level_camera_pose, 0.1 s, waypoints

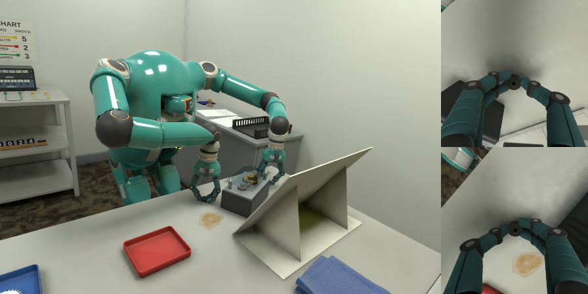R -11 502 815, -1 100 -1, 100 1 2, 15, tips 0 -17 145, 12 14 145, -12 16 146. L 239 491 955, -1 100 1, 100 1 9, 15, tips 0 18 145, 12 -13 145, -12 -16 146. Base. Camera 519, 3 35 93, 100 -9 0
R497626454499600499600501502015t500500500i500500500m500500500 L560623489499600501600501509015t500500500i500500500m500500500 B500500500

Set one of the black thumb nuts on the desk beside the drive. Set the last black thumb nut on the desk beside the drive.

R497626454499600499600501502001t500510496i500494498m500490497 L560624489499600501600501508001t500490496i500506498m500508497
